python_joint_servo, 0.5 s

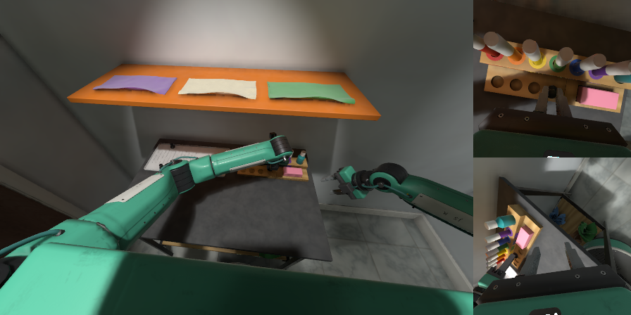R joints 42 76 -63 118 -106 48 85, 513 -343 94, 35 35 -87, -62 -61 -50, 50. L joints 57 0 -73 78 -144 90 69, 619 -112 63, 34 0 -94, 0 -100 0, 16. Torso joints 661. Base. Head 6 49. Camera 133 4 669, 65 7 -75, 10 -100 0
right.servo_j([0.732, 1.330, -1.094, 2.054, -1.852, 0.836, 1.482])
right.gripper.move(0.050)
left.servo_j([0.997, 0.005, -1.282, 1.365, -2.521, 1.573, 1.212])
left.gripper.move(0.016)
torso.move(0.661)
base.move(0.000, 0.000, 0.000)
head.move(0.100, 0.849)

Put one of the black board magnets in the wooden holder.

left.servo_j([0.978, -0.001, -1.298, 1.339, -2.538, 1.538, 1.213])
left.gripper.move(0.012)
